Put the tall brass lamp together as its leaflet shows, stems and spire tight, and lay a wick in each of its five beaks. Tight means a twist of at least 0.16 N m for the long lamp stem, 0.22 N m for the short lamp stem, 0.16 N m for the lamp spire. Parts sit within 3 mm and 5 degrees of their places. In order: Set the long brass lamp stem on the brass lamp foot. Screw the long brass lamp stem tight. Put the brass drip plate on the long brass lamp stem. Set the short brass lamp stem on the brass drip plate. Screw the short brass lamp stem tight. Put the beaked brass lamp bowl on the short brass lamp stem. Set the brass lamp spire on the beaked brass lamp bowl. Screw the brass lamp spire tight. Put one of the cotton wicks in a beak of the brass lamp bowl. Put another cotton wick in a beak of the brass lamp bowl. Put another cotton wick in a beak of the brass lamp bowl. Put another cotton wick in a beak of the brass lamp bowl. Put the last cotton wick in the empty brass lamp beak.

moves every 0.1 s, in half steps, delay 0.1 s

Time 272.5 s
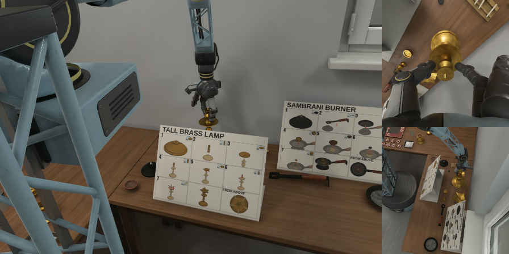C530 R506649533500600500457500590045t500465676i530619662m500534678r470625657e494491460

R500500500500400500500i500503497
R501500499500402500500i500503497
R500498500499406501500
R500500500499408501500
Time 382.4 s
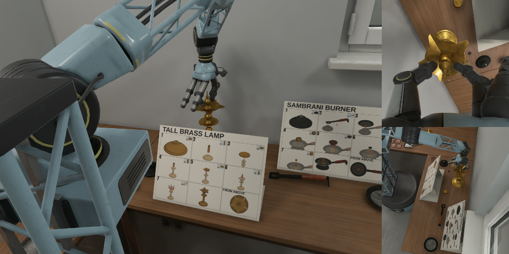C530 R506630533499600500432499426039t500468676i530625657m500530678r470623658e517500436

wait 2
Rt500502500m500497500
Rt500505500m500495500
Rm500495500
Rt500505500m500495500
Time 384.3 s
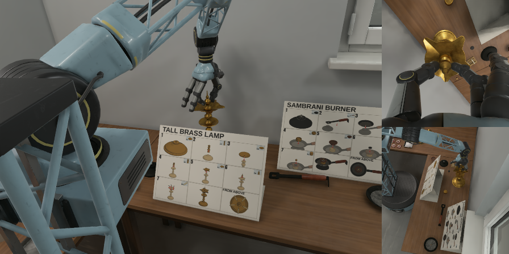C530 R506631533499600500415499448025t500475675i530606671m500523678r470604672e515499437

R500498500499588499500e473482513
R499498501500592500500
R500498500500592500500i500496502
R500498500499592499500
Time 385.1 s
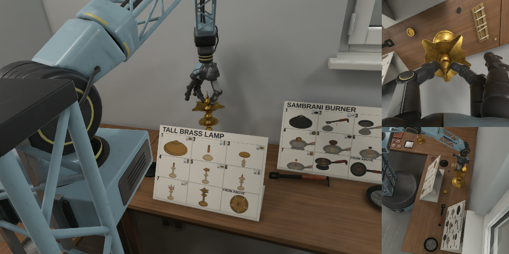C530 R506631534499600500431500572025t500474676i530596676m500523678r470600675e501490443

R499498499499596499500
R499498499500596500500
R500498500500598500500
R500498500499600499500
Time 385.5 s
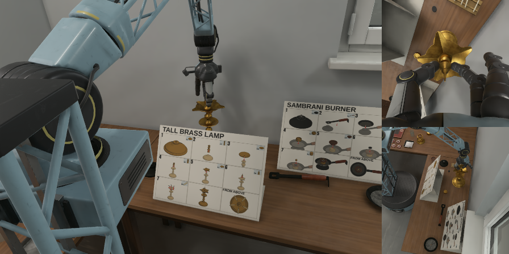C530 R506631534500600500495500600025t500474676i530596676m500522678r470600675e493487446

R500498500499600499500
R500498500499600499500
R500498500499602499500
R500498500499602499500
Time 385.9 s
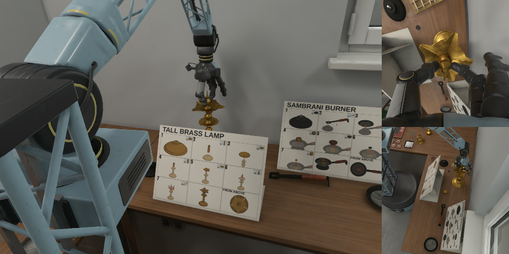C530 R506631534500600499565501576025t500474676i530596676m500522678r470600675e484485450

R500498500501600499500
R500498500501600499500e462496513
R500498500499600499500
R499498501499600499500
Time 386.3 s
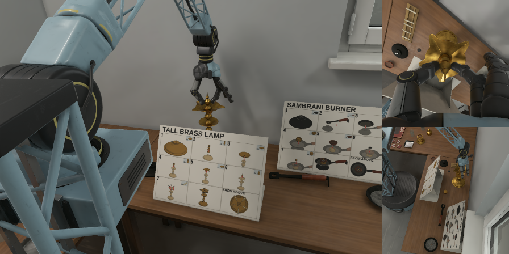C530 R506631533499600499599501512025t500474676i530596676m500522678r470600675e475484453

R499498501499600499500
R499498501500600500500
R500498500500600500500
R500498500499594499500
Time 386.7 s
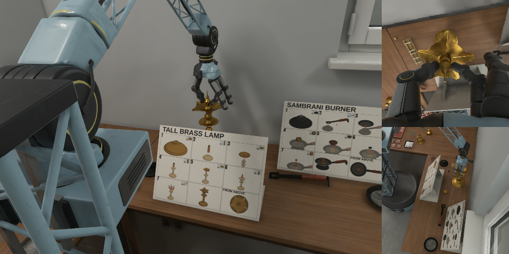C530 R506631533499600499581501441025t500474676i530596676m500523678r470600675e466485457

R499498501499582499500
R499498501499564499500
R500498500499546499500
R501498501501528499500
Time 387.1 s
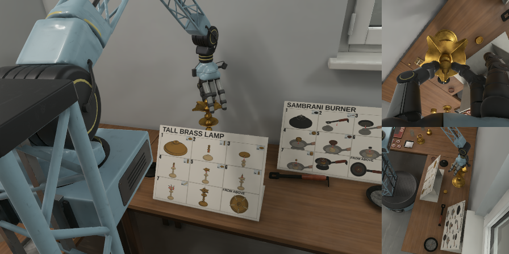C530 R506631533499600499537499407025t500475676i530596676m500523678r470600675e458487460

hold
hold
hold
Rt500504499i500499500m500494498
Rt500499500i500501500m500499500
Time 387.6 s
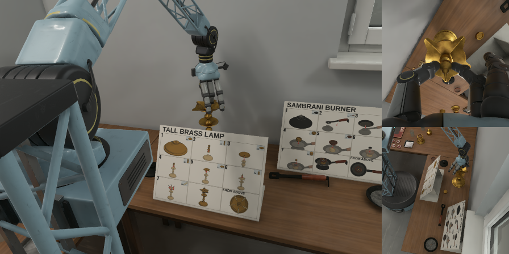C530 R506631533499600500529500404025t500475676i530596676m500523678r470600675e456487460

Ri500501500m500501500
Rt500499500
Rt500499500i500499500
Rt500498500m500500499
Rt500495500i500502499m500504499r500502499
Rt500495500i500515491m500506500r500513492
Rt500496500i500518489m500504500r500514491
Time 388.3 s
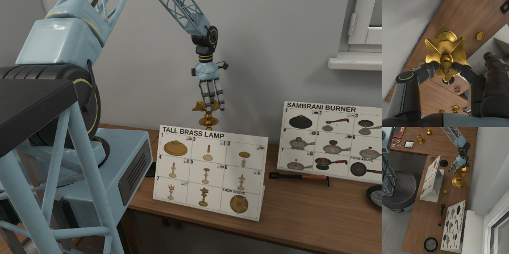C530 R506630534499600500530500405031t500472676i530596676m500527678r470600675e456487460

Ri500518488r500513491
R499502499499496501500i500515489r500512491
R499502499499488501500t500499500r500511491
R500502500500480500500i500507495
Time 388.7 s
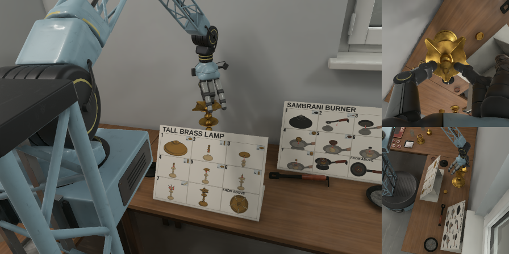C530 R506630533499600499531500405039t500469676i530617663m500530678r470616664e456487460

R500500500500474500500r500504496
R500500500500460500500r500502498
R500500500500442500500e531490489
R501498499501424501500
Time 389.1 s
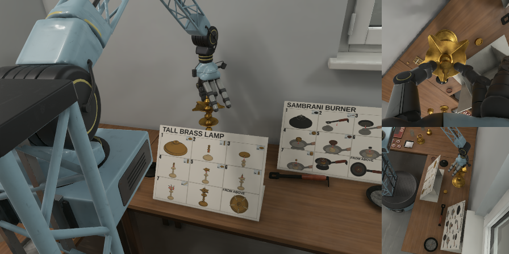C530 R506631533499600499550499413039t500468676i530625657m500530678r470624657e458487460

R501498499501408501500
R499500499501400501500
R497500500500398500500
R500500500500398500500
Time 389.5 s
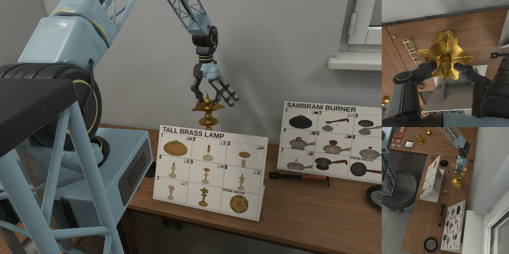C530 R506631533499600499592500461039t500468676i530624657m500530678r470624657e467485456

R500500500501400501500
R501500499500400503500
R501498499500398503500
R500498500501398501500
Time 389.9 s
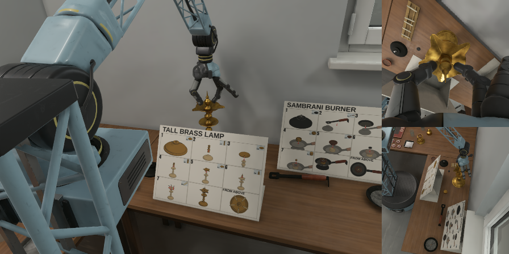C530 R506631534500600499594500534039t500468676i530624657m500530678r470624657e476484453

R500500500501400501500
R500500500500400500500e549508479
R500500500500398500500
R500500500500398503500
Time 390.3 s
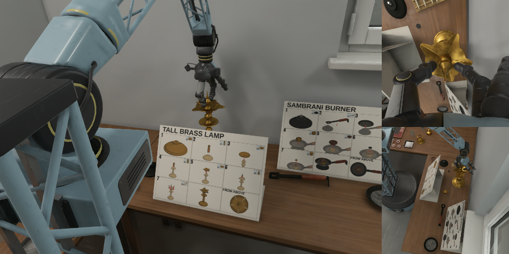C530 R506631534500600499545501589039t500468676i530624657m500530678r470624657e486485449

R499500499500400503500
R500500500501402501500
R500500500501404501500
R501500499500404500500
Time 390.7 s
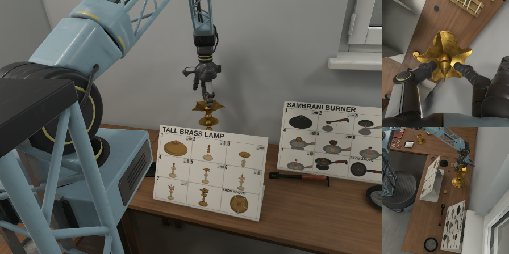C530 R506631534500600500472500596039t500468676i530624657m500530678r470624657e495488445

R501500499500404500500
R500500500501404501500
R500500500501404501500
R501500499500406500500e540524483
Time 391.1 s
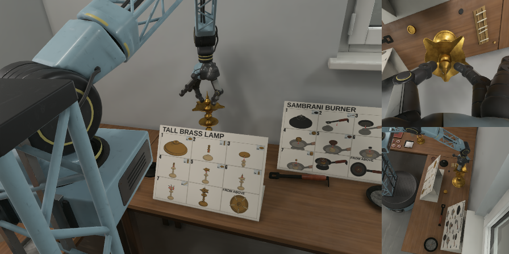C530 R506630534500600500416500554039t500468676i530624657m500530678r470624657e503491442

R500500500500406500500
R500500500500408500500
R500502500501408501500
R497502500501412501500
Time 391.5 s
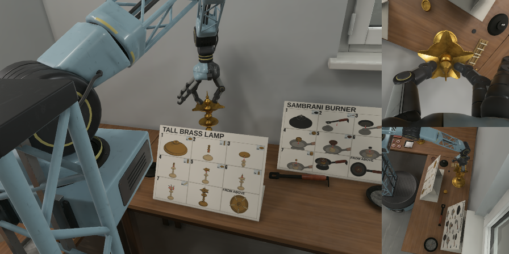C530 R506630533500600500401500487039t500468676i530624657m500530678r470624657e510496438

R500500500500420500500
R499500499500438500500
R500500500500456500500
R500500500500476500500
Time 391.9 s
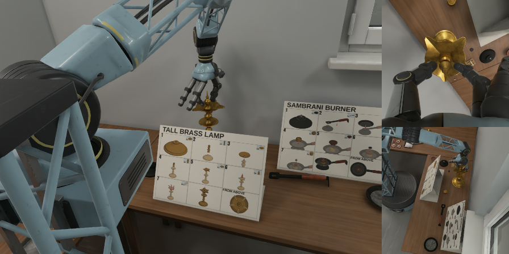C530 R506631533499600500425499434039t500468676i530624657m500530678r470624657e515500436

hold
hold
R500500500500500500500
R500500500
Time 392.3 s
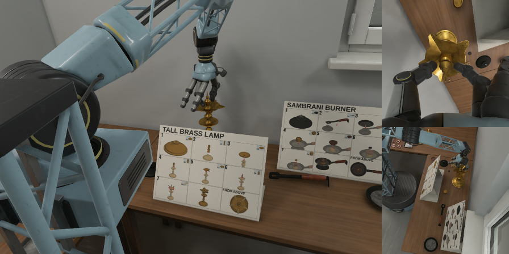C530 R506631533499600500432499426039t500468676i530624657m500530678r470624657e516500436

Rt500501500
Rt500504500m500496500
Rt500505500m500495500
Rt500505500
Rt500505500m500495500
Rt500505500m500495500
